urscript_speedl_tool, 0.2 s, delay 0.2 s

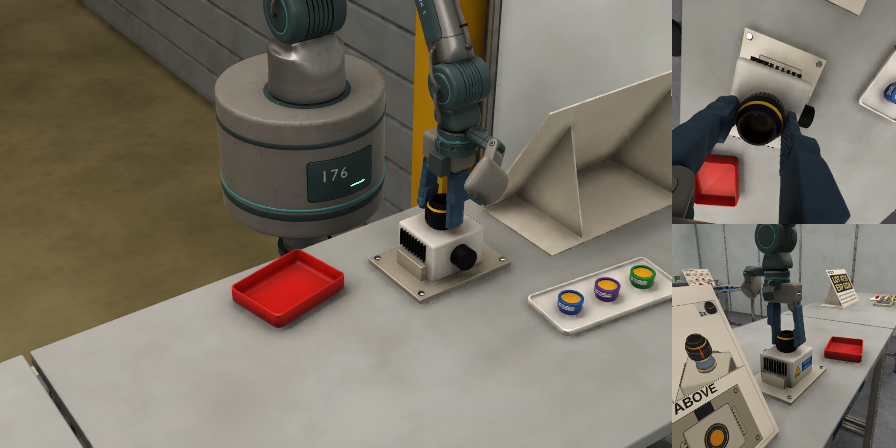R 181 972 1525, 0 100 -1, 59 0 -81, 55. Base. Camera 1082, -1 54 84, 100 1 0

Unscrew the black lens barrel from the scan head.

speedl(in_tool([0.019, -0.001, 0.000, 0.00, 0.01, -0.69]), a=5)
rq_move(128)
set_base([0.000, 0.000, 0.00])
